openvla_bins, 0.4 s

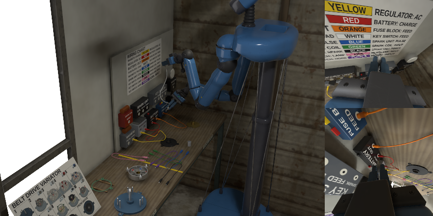R 48 -5 2698, -71 70 11, 67 71 -23, 11. L 15 -307 2546, -65 15 74, 69 -29 66, 11. Base. Camera 1256, 1 -91 -41

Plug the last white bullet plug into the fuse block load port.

133 125 137 168 106 115 1 128 153 137 119 126 116 1 128 128 128
